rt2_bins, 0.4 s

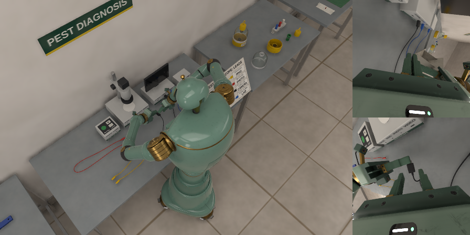R 399 -72 158, 26 49 -84, 0 -87 -50, 38. L 438 -42 124, 11 -86 -49, 0 -50 87, 3. Base. Camera -464 602 1854, 38 -36 -85, -68 -73 0

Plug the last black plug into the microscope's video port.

0 128 128 128 128 128 128 166 128 128 128 128 128 128 255 128 157 128
